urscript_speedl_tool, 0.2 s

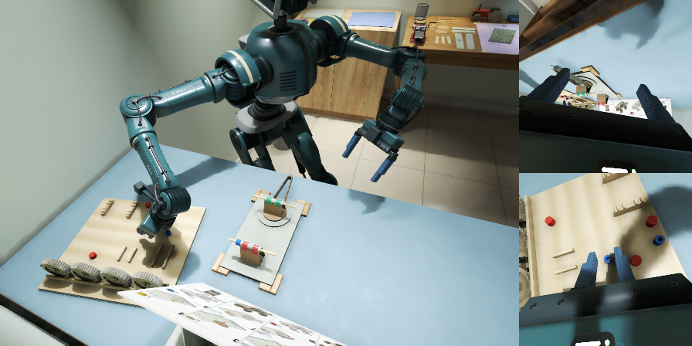R -392 669 506, -68 71 20, 29 0 96, 28. L 241 585 617, -50 82 -26, 46 0 -89, 110. Base. Camera 712, -6 69 72, 100 9 0

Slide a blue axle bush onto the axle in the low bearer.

speedl(in_tool([-0.001, 0.002, 0.005, 0.00, 0.00, 0.00]), a=5) # right
rq_move(190) # right
speedl(in_tool([0.000, 0.000, 0.000, 0.00, 0.00, 0.00]), a=5) # left
rq_move(0) # left
set_base([0.000, 0.000, 0.00])
